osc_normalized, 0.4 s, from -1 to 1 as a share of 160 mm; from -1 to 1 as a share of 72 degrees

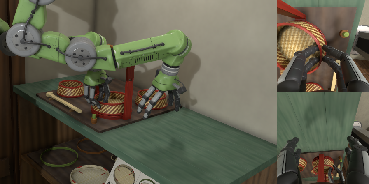R 427 -391 929, 2 21 -98, -100 9 0, 126, tips 18 -74 147, 18 74 147, -18 74 147, -18 -74 147. L 381 -98 861, 11 -1 -99, -99 -1 -11, 0, tips 18 5 146, 18 -11 146, -18 -11 146, -18 5 145. Base. Camera -482 -1199 1405, 67 67 -33, 73 -68 8

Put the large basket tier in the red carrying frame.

[0.000, 0.000, 0.000, 0.000, 0.000, 0.000, -1.00, 0.000, 0.000, 0.000, 0.000, 0.000, 0.000, 0.000, 0.000, 0.000, 0.000, 0.000, 0.000, 0.009, 0.000, -0.002, 0.002, 0.023, 0.000, 1.00, 0.004, 0.091, 0.044, -0.003, -0.168, 0.090, -0.006, -0.133, 0.063, -0.003, 0.125, 0.066, 0.000, 0.000, 0.000]
